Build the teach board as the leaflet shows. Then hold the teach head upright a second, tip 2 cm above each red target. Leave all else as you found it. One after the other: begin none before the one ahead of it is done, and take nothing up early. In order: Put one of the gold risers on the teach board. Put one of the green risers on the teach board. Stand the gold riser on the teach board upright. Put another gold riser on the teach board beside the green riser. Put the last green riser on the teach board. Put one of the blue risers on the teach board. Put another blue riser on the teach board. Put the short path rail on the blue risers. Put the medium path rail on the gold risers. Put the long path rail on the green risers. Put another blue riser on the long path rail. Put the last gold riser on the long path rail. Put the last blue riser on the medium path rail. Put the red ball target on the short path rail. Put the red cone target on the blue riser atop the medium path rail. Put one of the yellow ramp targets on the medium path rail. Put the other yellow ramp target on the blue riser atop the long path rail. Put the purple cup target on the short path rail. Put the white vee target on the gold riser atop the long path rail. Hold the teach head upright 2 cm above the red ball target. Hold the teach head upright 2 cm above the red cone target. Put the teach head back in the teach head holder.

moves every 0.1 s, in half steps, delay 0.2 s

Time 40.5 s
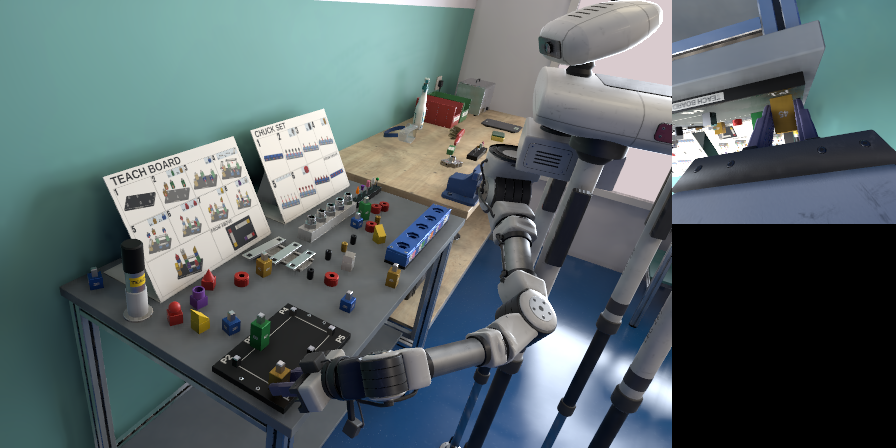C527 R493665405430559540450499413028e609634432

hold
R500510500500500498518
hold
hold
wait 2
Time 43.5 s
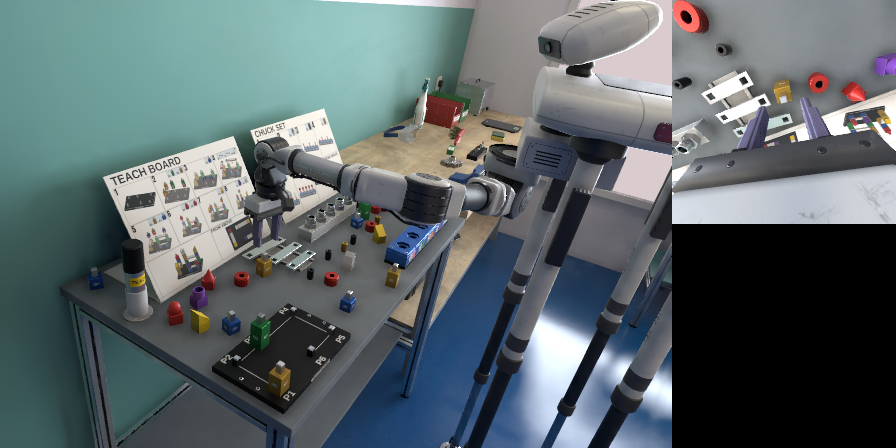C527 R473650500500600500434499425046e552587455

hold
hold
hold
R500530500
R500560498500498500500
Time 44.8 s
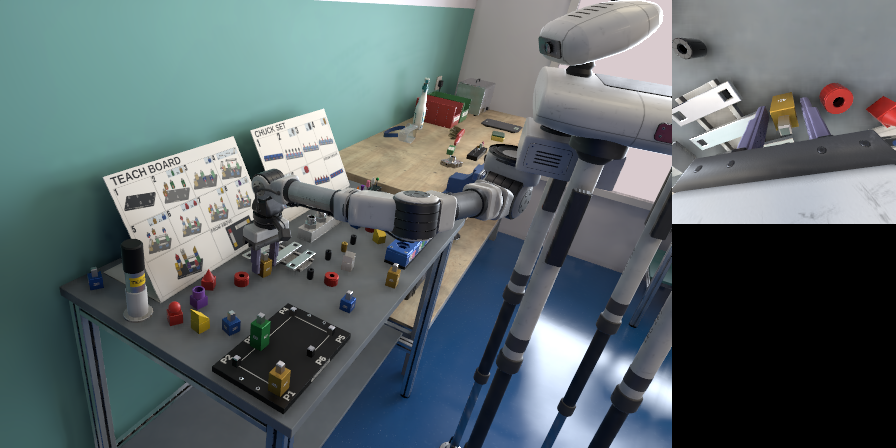C527 R473669501500600500434500425046e549596456

hold
R500500500500500500460
R500500500500500500460
R500500500500500500460
R500500500500500500460
hold
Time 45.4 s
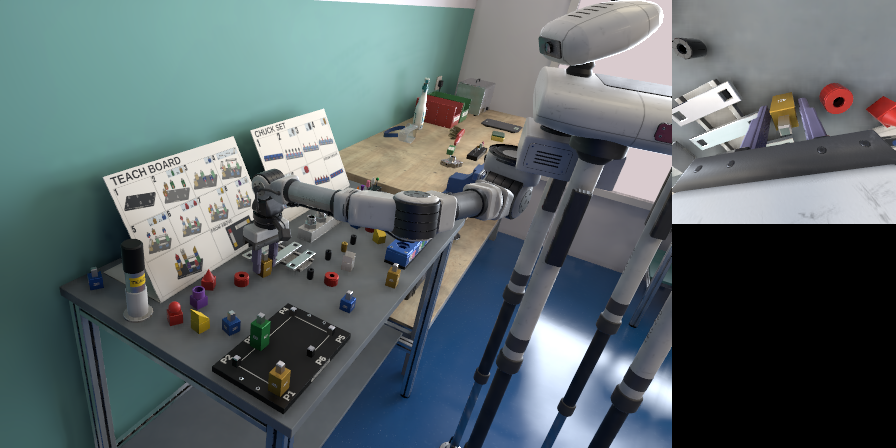C527 R473669501500600500434500424040e549596456

hold
R500482500
R500448500
R500410498
R501386494
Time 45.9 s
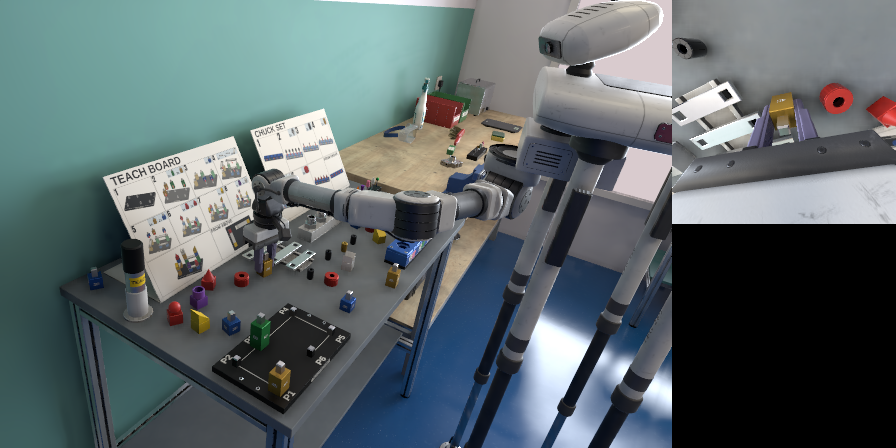C527 R473668501500600500434500424028e550596456

R500386473500498500500
R498402440500496498500
R498434405500494498500
R498466383500492500500
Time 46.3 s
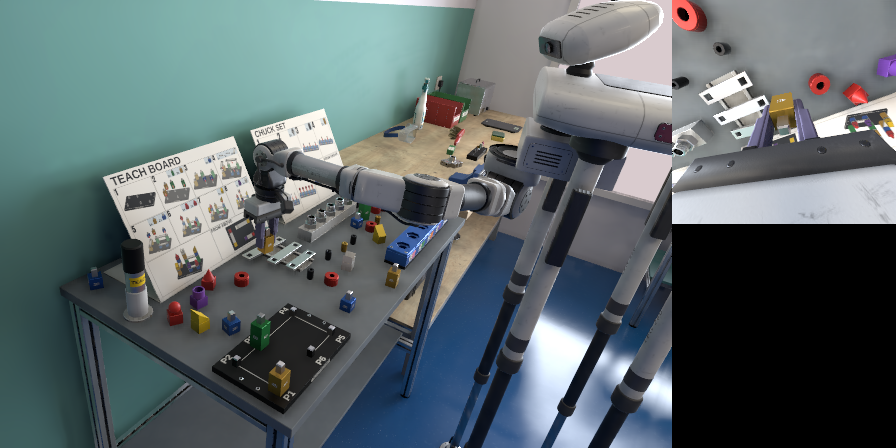C527 R473650500500600500435499424028e552586456

R498490373500492500500
R497500369500492500500
R497502369500492500500
R499500369500490500500
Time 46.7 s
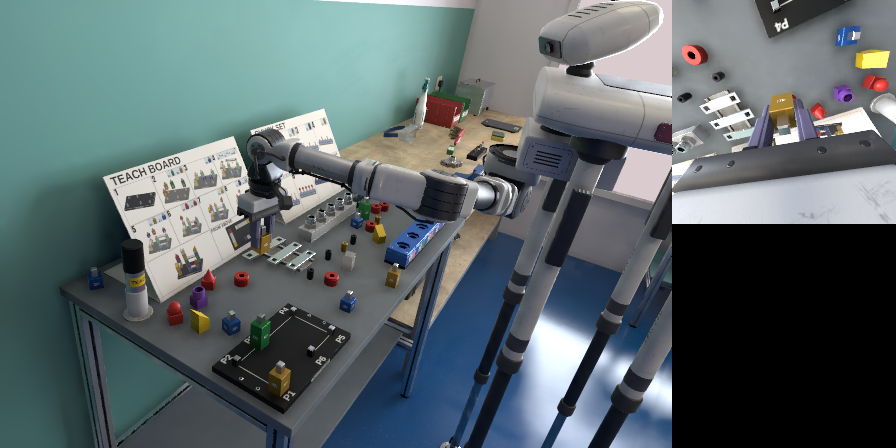C527 R472639477500600500439500421028e558583450

R499500371500490500500
R497500371498492502500
R497504371498492502500
R496510372498492500500
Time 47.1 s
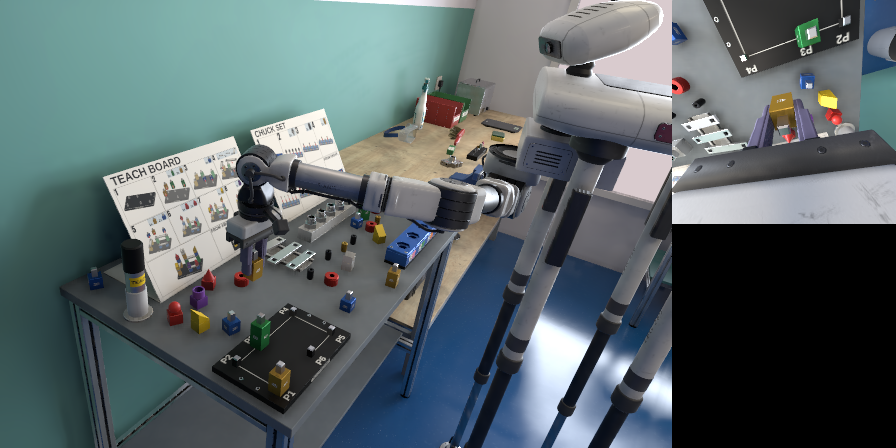C527 R472639450501600501444501417028e562585447

R497532387500492500500
R499566410500494500500
R498584440498496502500
R498578473
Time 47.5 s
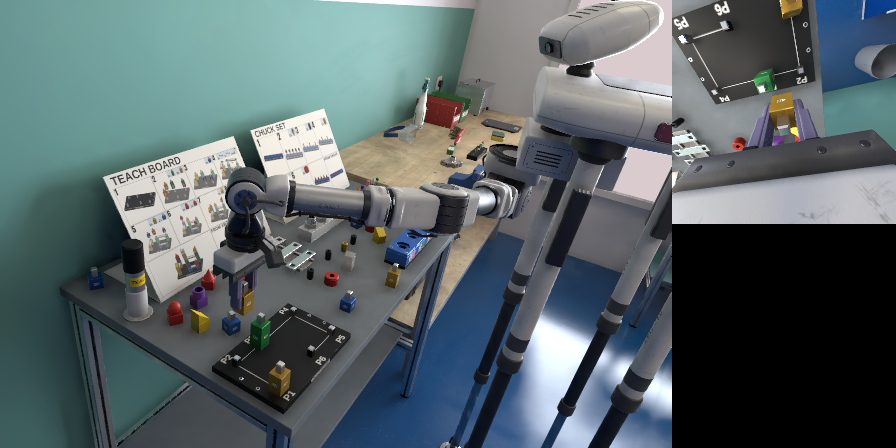C527 R472641425501600501449501414028e558589449

R497552493
R498524502
R500506502
hold
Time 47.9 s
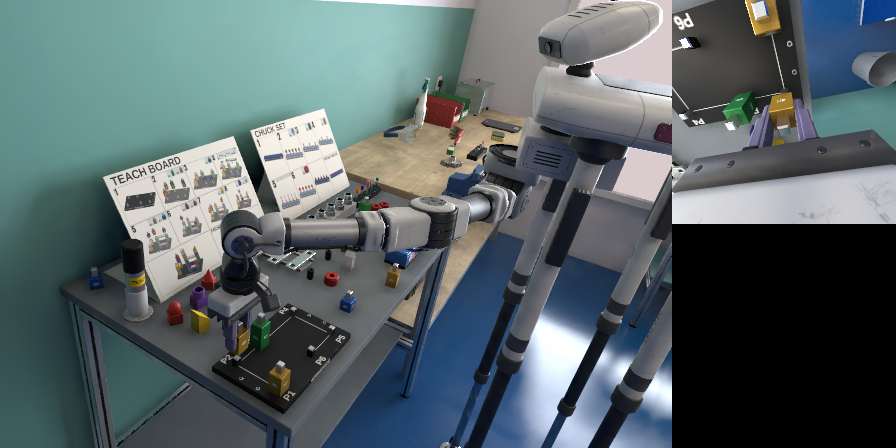C527 R472656417500600500450500413028e556597449

hold
hold
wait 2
R498502498
R499504496500500498500
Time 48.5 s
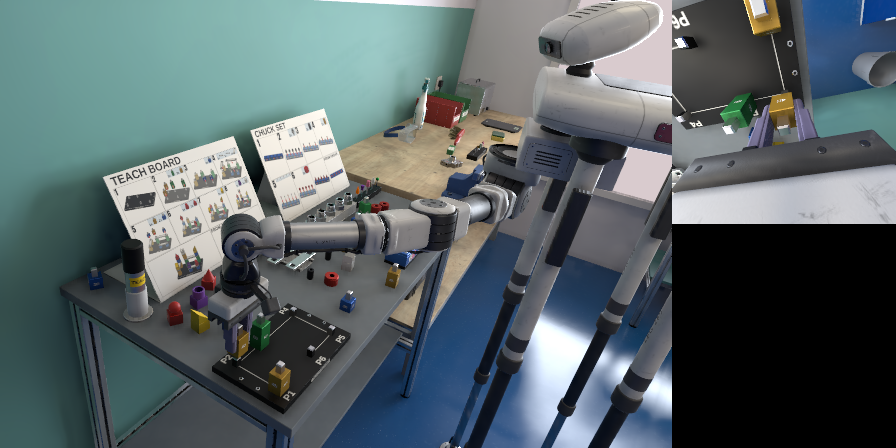C527 R472657417500600500450500413028e556597449

R501508496
R500508498
R500510500
R500512500
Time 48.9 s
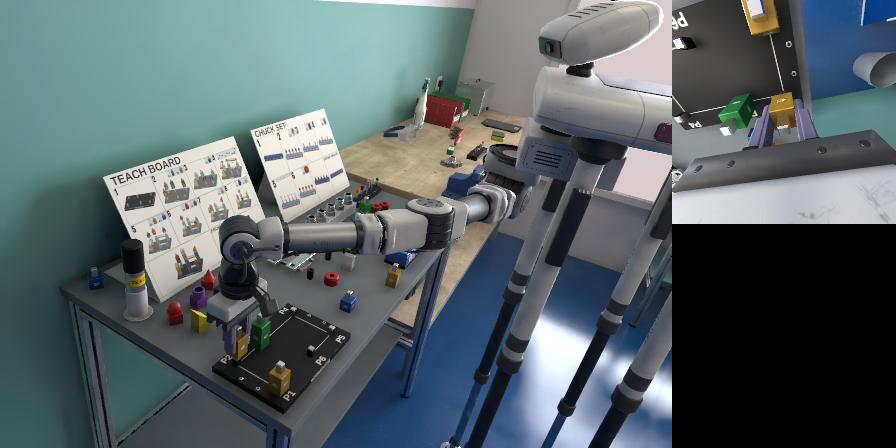C527 R472658417501600500450501413028e555598450

R500516500
R500518500
R500522500
R502524500
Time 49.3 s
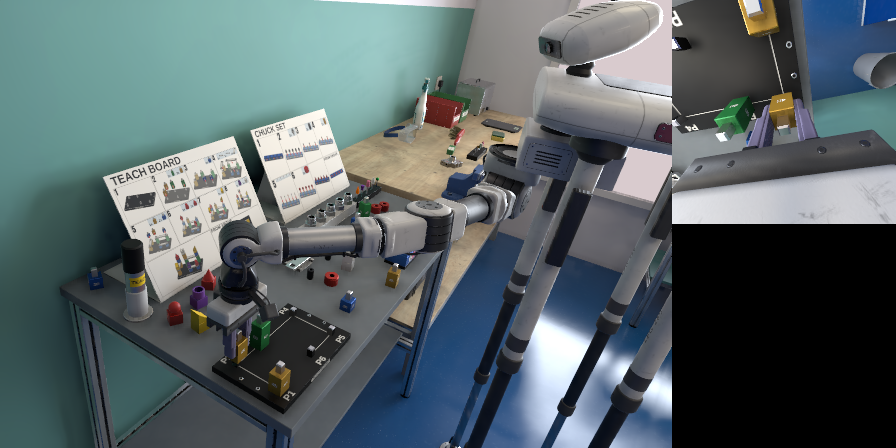C527 R472660417501600500450500413028e555599450

R500520500
R500512500
R500506500
hold
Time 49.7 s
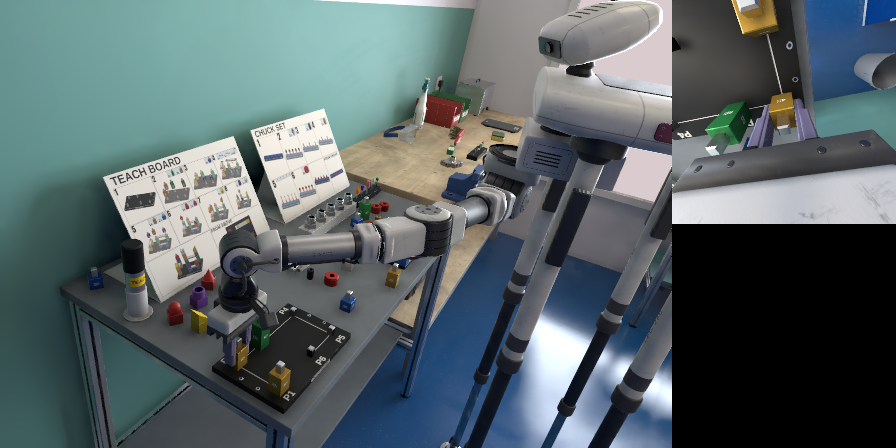C527 R472665416501600500450500413028e555601450

hold
R500504500500500500518
hold
hold
hold
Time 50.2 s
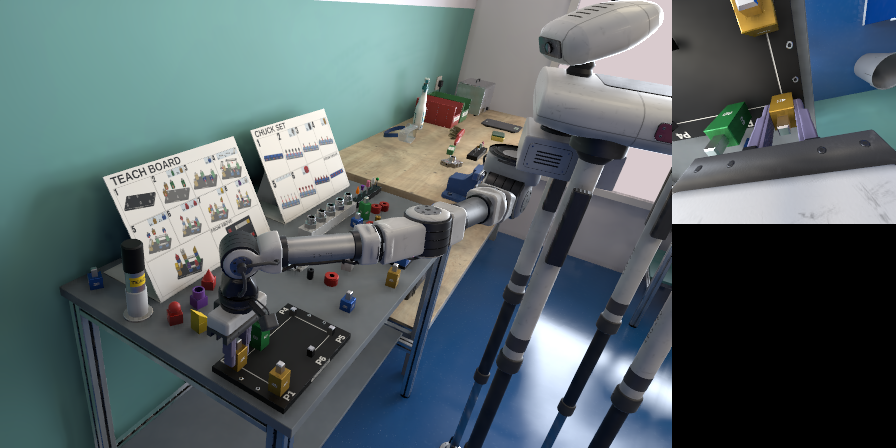C527 R472665417500600500450500413028e555601450

R500504500
hold
R502480500
R500444500
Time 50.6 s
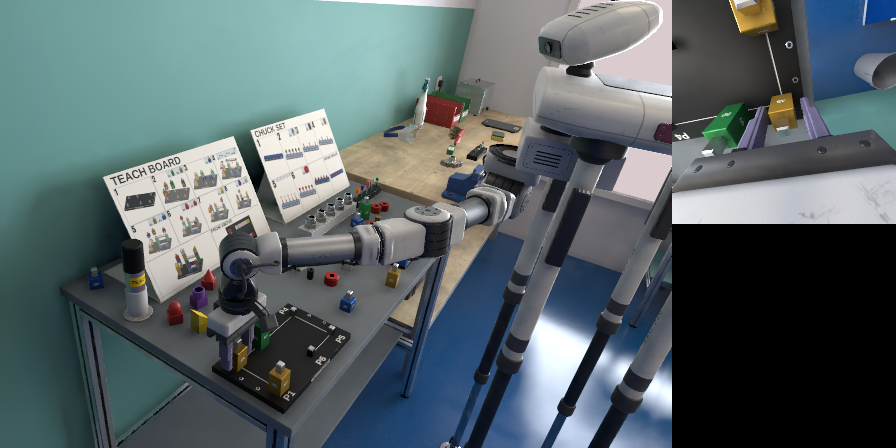C527 R472666417500600500450500413046e555602450

R504408509500502500500
R511386527
R523398556500504500500
R535434587500508500500
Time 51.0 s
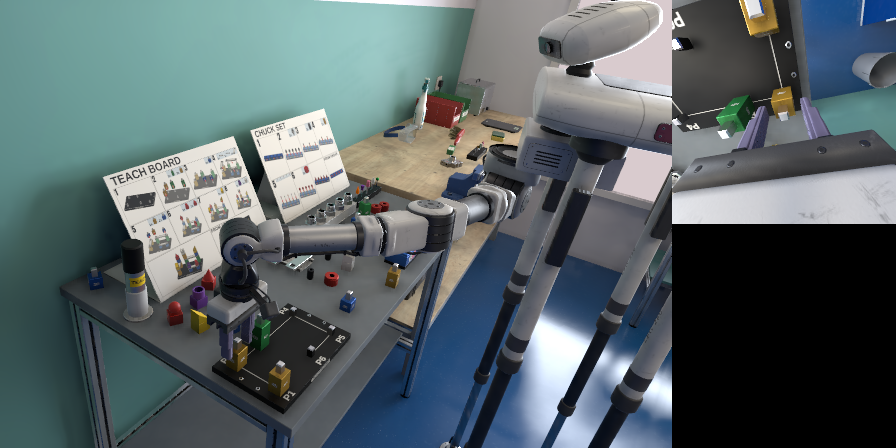C527 R472656417500600500450500414046e556597449

R546472612500510498500
R551492623500510498500
R552500630502508498500
R552504630502508500500
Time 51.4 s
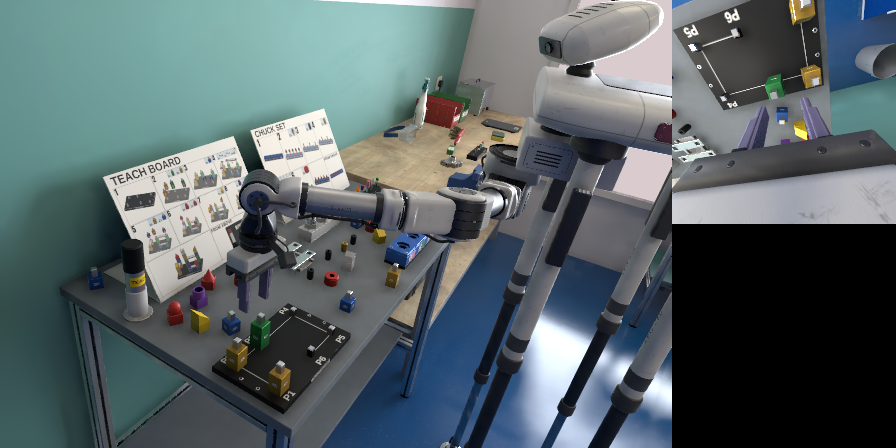C527 R478641433500600499446499416046e568586442

R552504630502510500500
R554504632502510498500
R552504632502510498500
R552506632502510498500
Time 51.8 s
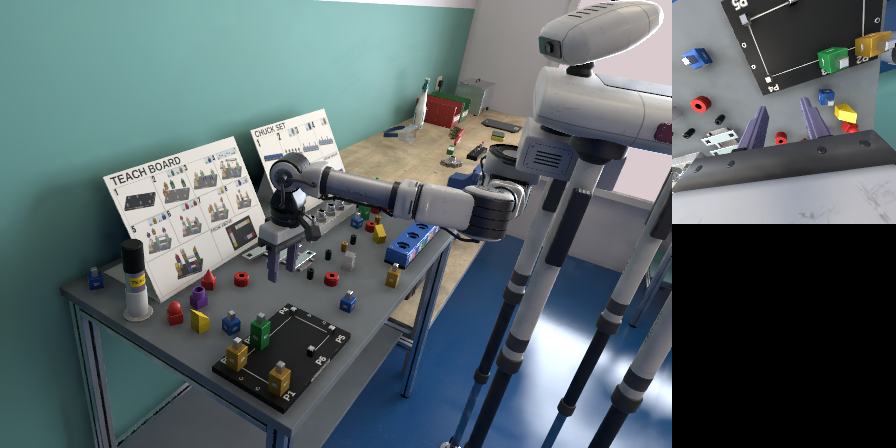C527 R489641459500600499441499420046e576582438

R552504630502510498500
R552502632502510498500e477494513
R552504632500510500500e467496520
R552504632500510500500e460492526
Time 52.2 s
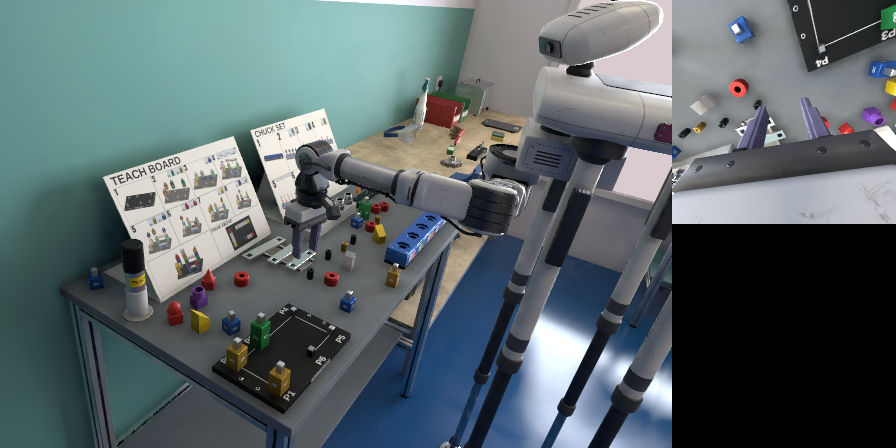C527 R499642485500600499435500424046e576580439

R552504630502510500500
R552502630502510498500
R552504630502510498500
R552502630500510500500
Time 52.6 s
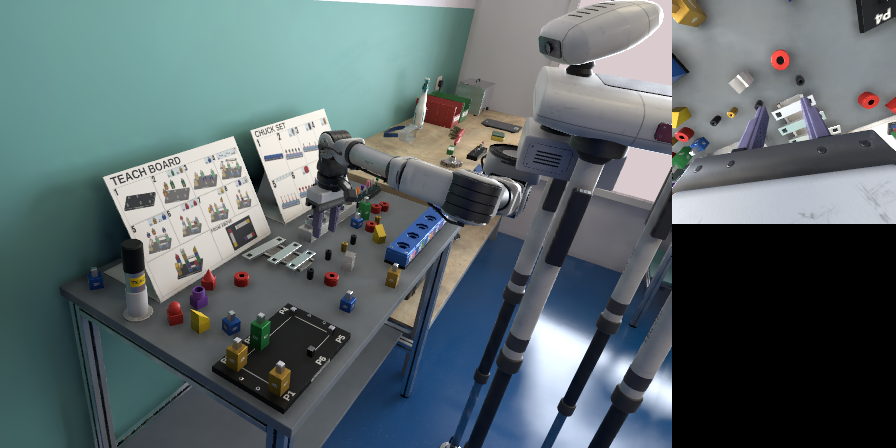C527 R510642511500600499430499429046e569578444

R552502630500510500500
R552502630502510500500
R553504628502508498500
R553504628500508498500
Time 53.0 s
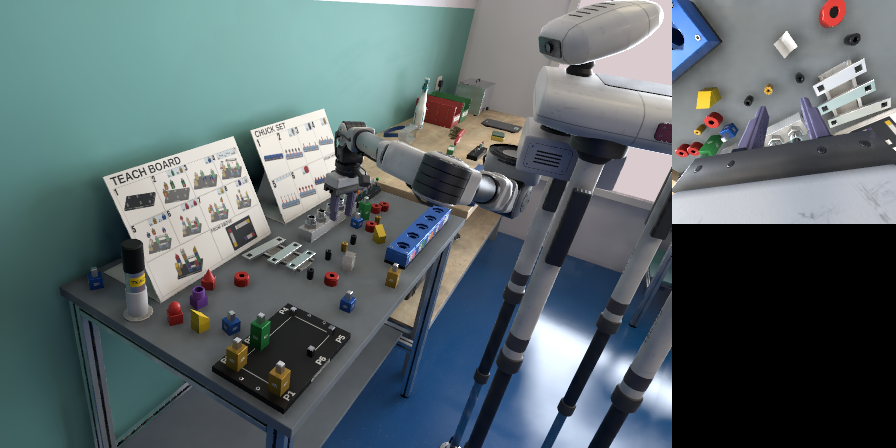C527 R519643534500600499426499433046e556574456

R554502630500510500500
R554502630502510500500e441500612
R553502628502510500500e439532614
R553504628502510500500e446540621
